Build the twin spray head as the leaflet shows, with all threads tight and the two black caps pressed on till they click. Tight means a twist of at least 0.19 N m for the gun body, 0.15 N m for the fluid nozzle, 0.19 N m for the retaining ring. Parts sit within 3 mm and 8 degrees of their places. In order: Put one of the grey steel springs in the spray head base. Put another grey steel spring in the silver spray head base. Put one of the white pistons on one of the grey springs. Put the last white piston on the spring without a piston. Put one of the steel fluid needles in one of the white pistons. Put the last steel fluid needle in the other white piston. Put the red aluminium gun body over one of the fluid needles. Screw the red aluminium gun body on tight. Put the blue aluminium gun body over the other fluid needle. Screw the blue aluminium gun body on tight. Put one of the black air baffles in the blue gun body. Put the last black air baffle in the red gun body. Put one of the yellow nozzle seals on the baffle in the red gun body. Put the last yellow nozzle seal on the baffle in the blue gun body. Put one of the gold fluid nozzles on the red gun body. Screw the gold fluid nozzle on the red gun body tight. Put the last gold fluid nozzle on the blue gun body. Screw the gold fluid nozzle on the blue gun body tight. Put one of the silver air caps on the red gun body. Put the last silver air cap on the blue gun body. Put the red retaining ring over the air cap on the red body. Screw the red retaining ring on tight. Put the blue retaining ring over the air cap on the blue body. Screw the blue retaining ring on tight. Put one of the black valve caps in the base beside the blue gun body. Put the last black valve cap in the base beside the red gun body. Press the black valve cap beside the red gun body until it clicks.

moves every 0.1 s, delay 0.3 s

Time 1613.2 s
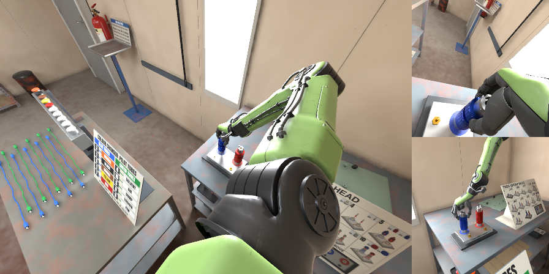C550 R523666382500600499461501592038t516519624i524572625m506573626r490543555e569557339 E448550

R501500499499515507500
R501499499499510505500
R500499499t501508499i499495499m500495499
Rt500503500i500498500m500498500
Rt500499500i500501500m500501500
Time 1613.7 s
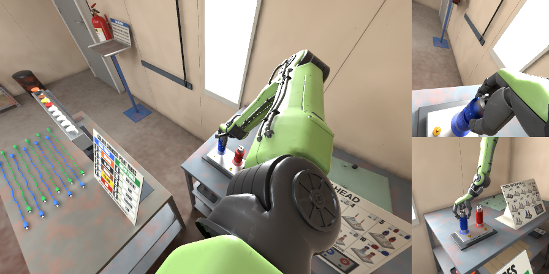C550 R523666382493600499488500599038t516519624i524572625m506573626r490543555e561553343 E448550

Rt500498500i500502500m500502500
Rt500497500i500503500m500503500
Rt500496500i500504500m500504500
Rt500491500i500510500m500511500r500498505
Rt500493500m500508499r500499506
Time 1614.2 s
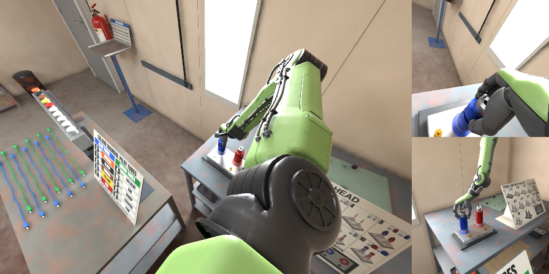C550 R523666382491600499492500600041t516518624i525574626m506575626r490543555e560553344 E448550

R500500500i499506499r500500507
Ri499502500r500499506
R500500500501499500500
R499500500501494497500
R499501499500488493500r500500501
